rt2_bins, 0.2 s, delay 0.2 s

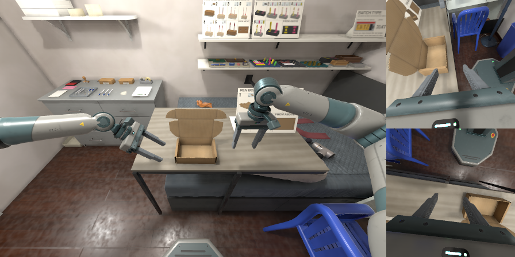R 509 -228 192, 1 0 -100, 0 100 0, 80. L 508 152 147, 1 -70 -71, -100 0 -2, 80. Base. Head 0 43. Camera 137 -1 641, 73 0 -68, 0 -100 0

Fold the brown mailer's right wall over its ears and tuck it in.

0 128 128 128 128 128 128 95 127 132 129 128 128 128 96 128 128 128 128 128
